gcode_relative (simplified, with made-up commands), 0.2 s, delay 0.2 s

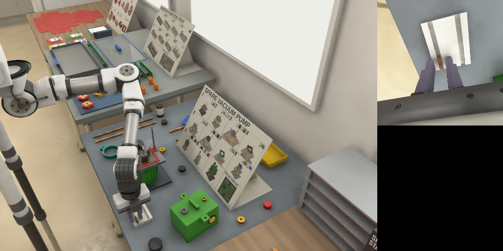R 459 -374 29, 0 0 -100, 100 -1 0, 20. Base. Camera 300 -1105 953, 37 71 -60, 88 -48 -3

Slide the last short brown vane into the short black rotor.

G91 G1 X0.0 Y0.0 Z0.0 A0.0 B0.0 C0.0 S0.0
